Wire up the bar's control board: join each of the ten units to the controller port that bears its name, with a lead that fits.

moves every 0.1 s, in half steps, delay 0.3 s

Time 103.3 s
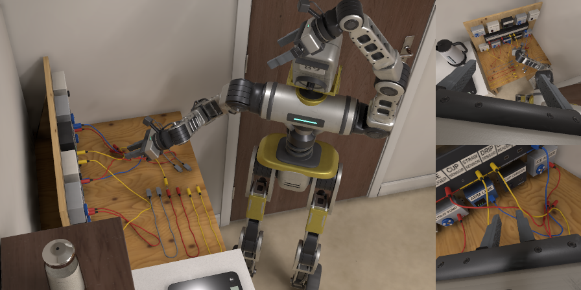C546 R440878596418553519522499597027e503880646 L546730554427567514529512595110e629750560

R538528461491558487500e585526319
R533526465489558487500e567496337
R529530469489558489500e553476358
R527536472487558491500e542464375
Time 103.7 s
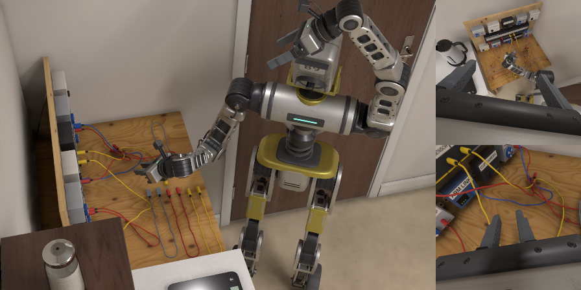C546 R449886587436558550562500579027e519891608 L546730554427567514529512595110e629750560

R520544482487552493500e531462402
R512548495488544495500e521466428
R506544503490532497500e510474453
R502534502492520497500e505484472
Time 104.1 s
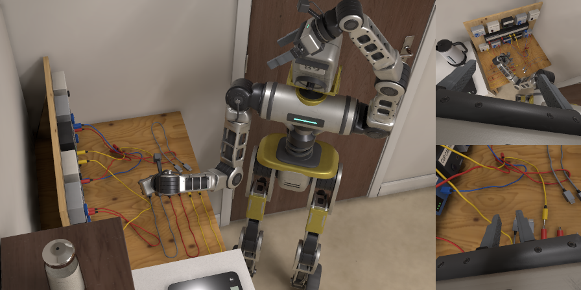C546 R456893581467568566589499545027e528884581 L546730554427567514529512595110e629750560

R500520502496512500500e501490486
hold
hold
R500500502498498500500
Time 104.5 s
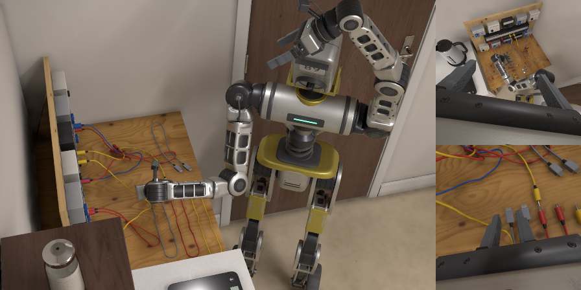C546 R457901581482572567596499527027e529881575 L546730554427567514529512595110e629750560

R495508508e506500499
R493518515498496500500e512496495
R493528515e512500499
R495532510
